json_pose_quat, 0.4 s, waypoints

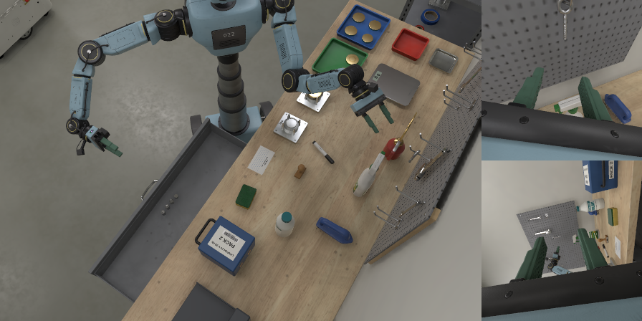R 462 -532 1164, 71 71 1, 0 1 -100, 45. L 660 450 1334, 86 37 -35, 30 -92 -24, 51. Camera 1256 -148 2656, -40 5 -92, 20 98 -3
{"right": {"position": [0.462, -0.532, 1.164], "rotation": [0.655, -0.651, 0.270, -0.271], "gripper": 0.045}, "left": {"position": [0.660, 0.450, 1.334], "rotation": [0.185, -0.818, -0.059, -0.541], "gripper": 0.051}}

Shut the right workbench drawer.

{"right": {"position": [0.462, -0.532, 1.063]}, "left": {"position": [0.660, 0.450, 1.335]}}
